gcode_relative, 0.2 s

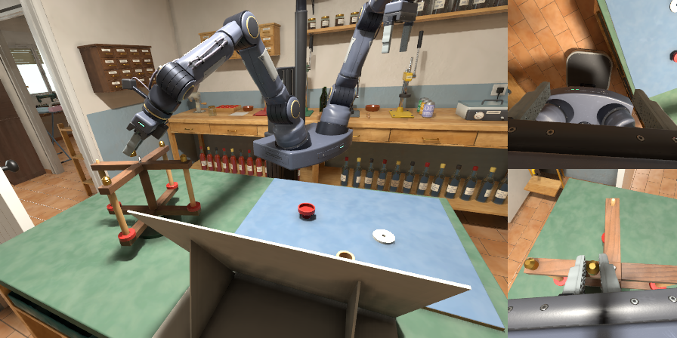R 86 -794 272, -43 -56 -71, -80 61 0, 17. L 378 -8 469, 0 0 -100, 0 -100 0, 110. Base. Camera 766 -880 459, -74 53 -42, 61 79 -7

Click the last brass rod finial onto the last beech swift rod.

T1 G91 G1 X-38.1 Y-22.8 Z2.2 A-0.1 B0.3 C-3.6 S0.0
